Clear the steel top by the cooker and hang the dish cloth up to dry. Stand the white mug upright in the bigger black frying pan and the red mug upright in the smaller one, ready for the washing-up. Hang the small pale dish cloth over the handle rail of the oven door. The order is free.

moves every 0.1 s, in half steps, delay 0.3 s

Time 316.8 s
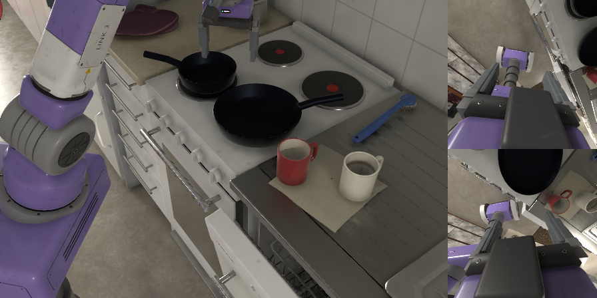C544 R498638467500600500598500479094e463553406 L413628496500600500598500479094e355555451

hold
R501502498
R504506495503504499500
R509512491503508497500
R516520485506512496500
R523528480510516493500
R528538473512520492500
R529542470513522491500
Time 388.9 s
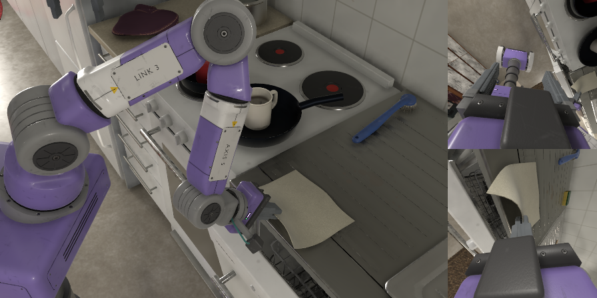C544 R521693405564565542554424536002e495587408 L413628496500600500598500480094e355555451

R511462514492500512500
R510462516492500512500
R509462513491500514500
R509460513491500514500
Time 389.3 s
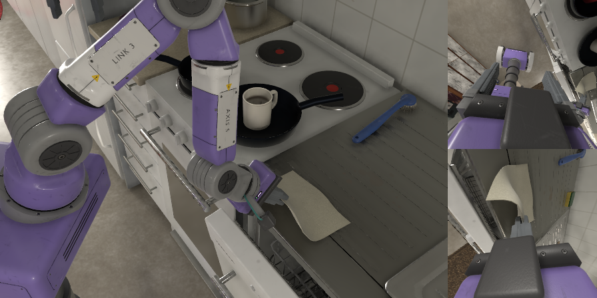C544 R524685408557573537561432540002e484570407 L413628496500600500598500480094e355555451

R509458513492500512500
R505458513492500512500
R505460513492500512500
R505464513493500510500
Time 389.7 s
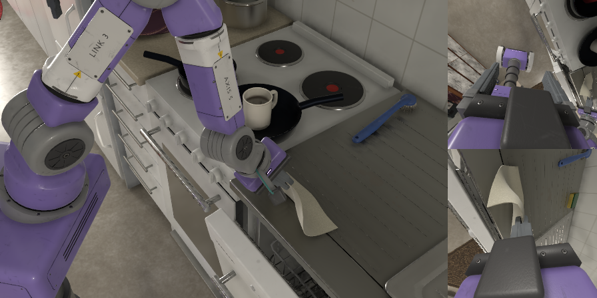C544 R526677411550580533567440544002e473559400 L413628496500600500598500480094e355555451

R505470509494500508500
R504478506495500506500
R501482507497500505500
R501482507497500505500
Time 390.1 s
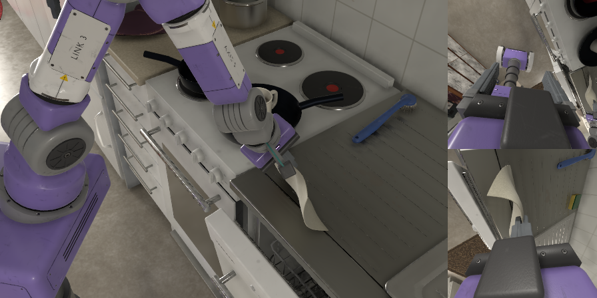C544 R527668414543586528572449547002e465553393 L413628496500600500598500480094e355555451

R501480507497500505500
R500480509497500507500
R501482507495500506500
R501488503
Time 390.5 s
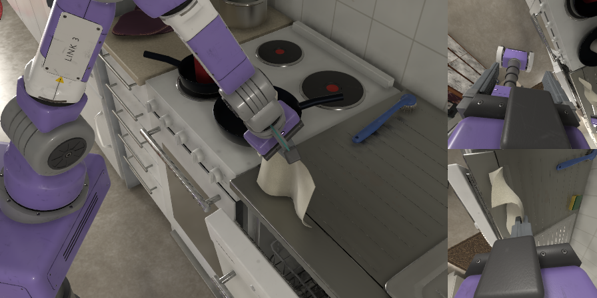C544 R528663415539588526574453548002e462551390 L413628496500600500598500480094e355555451

R500494500
R498498499499502502500
hold
R500500500
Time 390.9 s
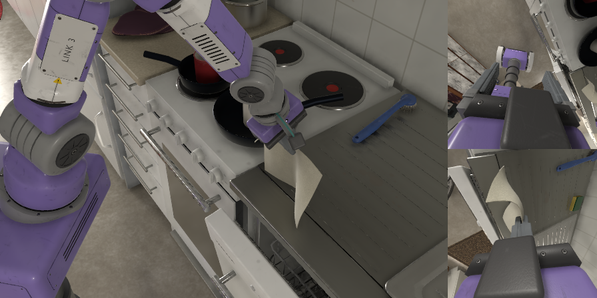C544 R528659417536590524575457550002e460550389 L413628496500600500598500480094e355555451

hold
hold
hold
hold
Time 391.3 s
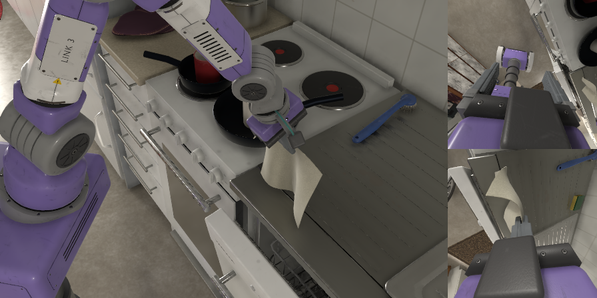C544 R528659416536591523576457549002e459550388 L413628496500600500598500480094e355555451

hold
hold
hold
hold
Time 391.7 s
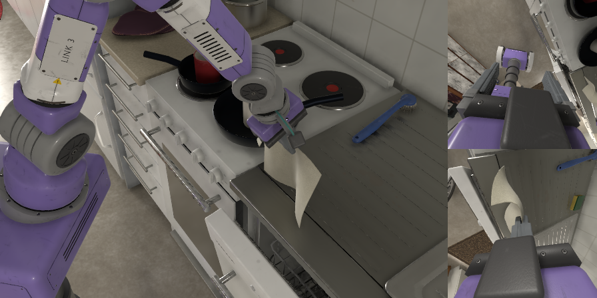C544 R528659416536591523576458549002e459550388 L413628496500600500598500480094e355555451

hold
hold
hold
hold
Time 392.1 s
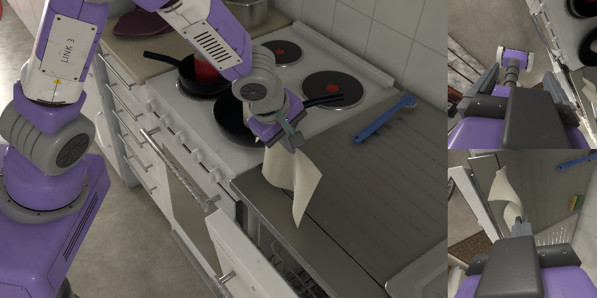C544 R528659416536591523576458549002e459550388 L413628496500600500598500480094e355555451

hold
hold
hold
hold
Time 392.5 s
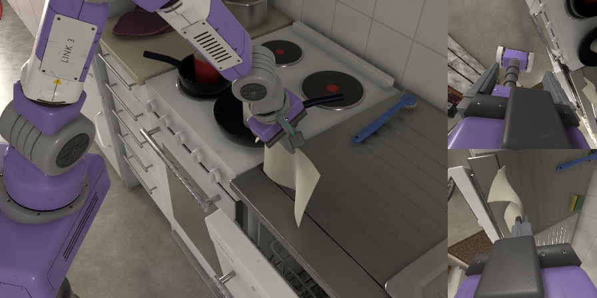C544 R528659416536591523576458549002e459550388 L413628496500600500598500480094e355555451

hold
hold
hold
hold
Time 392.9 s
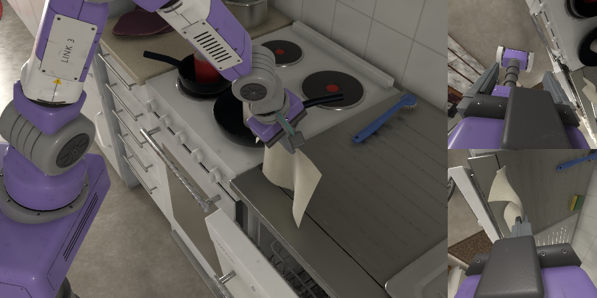C544 R528659416536591523576458549002e459550388 L413628496500600500598500480094e355555451

hold
hold
hold
hold
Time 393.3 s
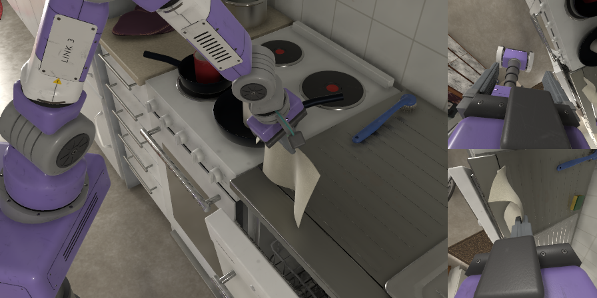C544 R528659416536591523576458549002e459550388 L413628496500600500598500480094e355555451

hold
hold
hold
hold
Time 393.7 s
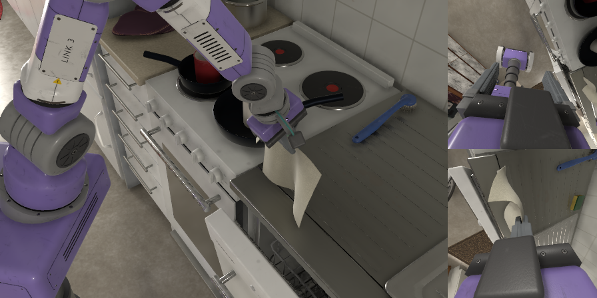C544 R528659416536591523576458549002e459550388 L413628496500600500598500480094e355555451

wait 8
Re497500507
hold
Re498498514
hold
